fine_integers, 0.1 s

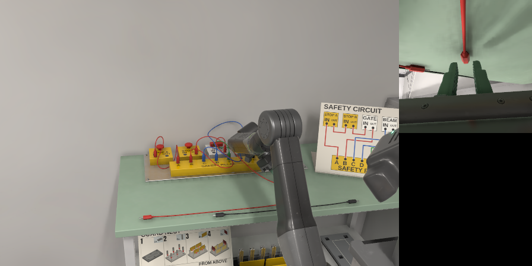R 533 -129 873, -50 -50 -70, 71 -70 -1, 23. Base. Camera -498 411 1575, 89 -17 -41, -18 -98 2
53344,-12945,87283,24537,10275,-10247,2252,0,0,0

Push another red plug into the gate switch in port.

52890,-13480,86116,24584,10206,-10271,2253,0,-1,-1
